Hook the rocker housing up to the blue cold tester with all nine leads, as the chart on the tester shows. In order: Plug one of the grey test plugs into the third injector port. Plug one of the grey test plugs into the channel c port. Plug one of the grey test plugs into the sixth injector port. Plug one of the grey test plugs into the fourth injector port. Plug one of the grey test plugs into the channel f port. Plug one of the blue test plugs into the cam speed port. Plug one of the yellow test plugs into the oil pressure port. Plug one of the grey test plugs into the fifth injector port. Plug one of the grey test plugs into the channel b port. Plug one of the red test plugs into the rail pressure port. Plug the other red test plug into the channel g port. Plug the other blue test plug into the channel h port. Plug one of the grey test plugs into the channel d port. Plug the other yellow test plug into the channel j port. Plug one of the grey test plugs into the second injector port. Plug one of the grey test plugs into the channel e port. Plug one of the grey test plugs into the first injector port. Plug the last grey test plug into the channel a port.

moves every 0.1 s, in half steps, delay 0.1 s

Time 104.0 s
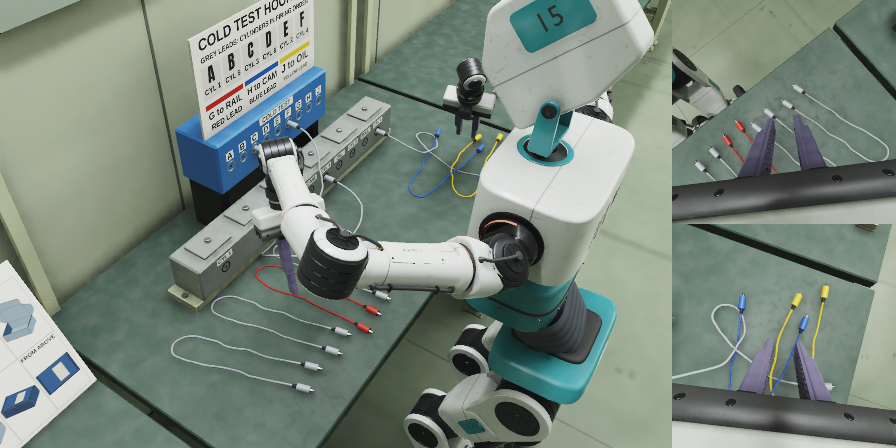C543 R600754620518591538591500458031e663686601 L487729450516593466410500456027e501660402

R538518513500514500500
R517510507
hold
R500500500
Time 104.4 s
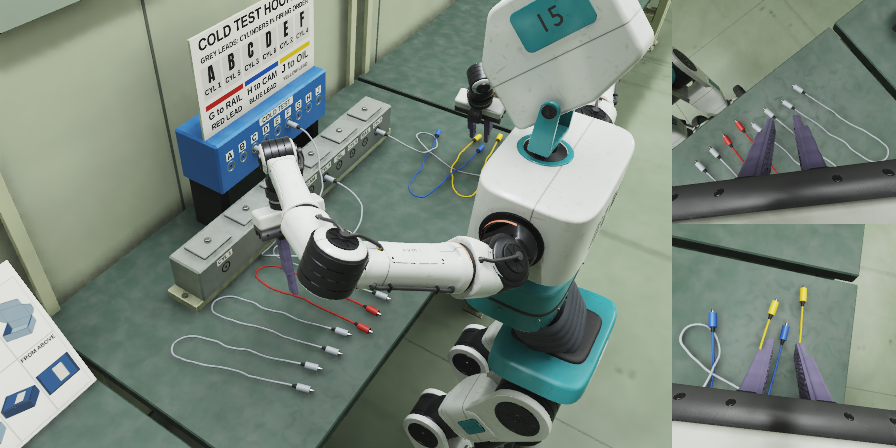C543 R609759623522591536585500448032e669688598 L487729450516593466410500456027e501660402

hold
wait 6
R501510507500504500491
R504524512500508500500
R508538516500510500500
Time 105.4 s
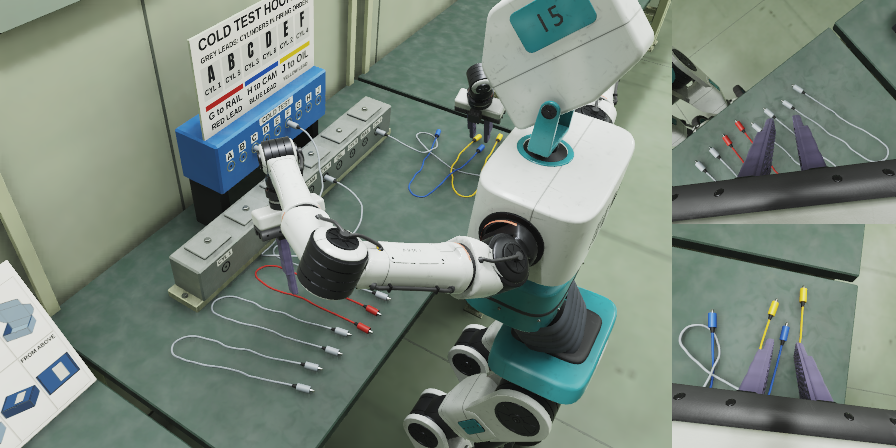C543 R609760624523591536585500447032e669688598 L487729450516593466410500456027e501660402

R510546517500510500500
R512548518500508500500
R512544518500506500500
R509534515
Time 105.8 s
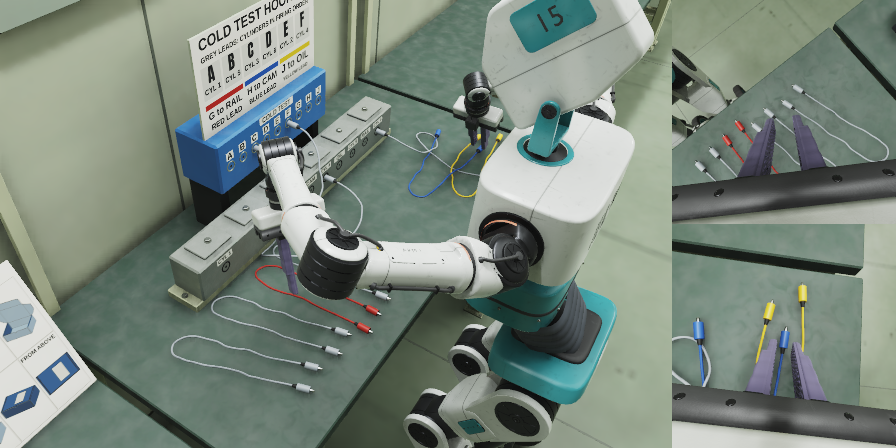C543 R612771628526591534580499440023e667690599 L487729450516593466410500456027e501660402

R505524509
R503510503
R502502501
hold
